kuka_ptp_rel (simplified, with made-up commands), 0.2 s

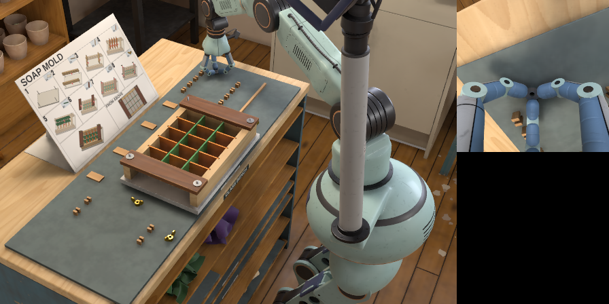R joints 28 57 55 4 61 -160, 568 -318 12, -1 0 -100, -64 77 0, 16, tips 0 -17 132, 13 8 132, -14 8 132. Torso joints 280. Base. Camera -287 1176 1168, 35 -66 -66, -88 -48 1

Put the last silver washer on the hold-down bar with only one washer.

PTP_REL {A1 0.03, A2 -0.60, A3 -0.06, A4 -0.02, A5 0.67, A6 0.01}
GRIP(0.7)
